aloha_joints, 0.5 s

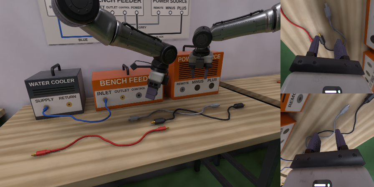R joints -26 17 -46 107 -25 -78 92, 137 -111 181, 23 -18 -96, -62 -78 0, 44. L joints -10 27 -71 98 -13 -82 137, 102 139 131, 14 25 -96, 87 -49 0, 44. Torso joints 775. Base. Camera -475 338 351, 91 -24 -34, -26 -96 -4
[-0.169, 0.466, -1.232, 1.711, -0.225, -1.429, 2.383, 0.47, -0.450, 0.293, -0.808, 1.873, -0.439, -1.360, 1.604, 0.47, 0.775, 0.000, 0.000, 0.000]

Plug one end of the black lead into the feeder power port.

[-0.234, 0.291, -1.129, 1.469, -0.259, -1.367, 2.623, 0.47, -0.450, 0.293, -0.808, 1.873, -0.439, -1.359, 1.604, 0.47, 0.775, 0.000, 0.000, 0.000]
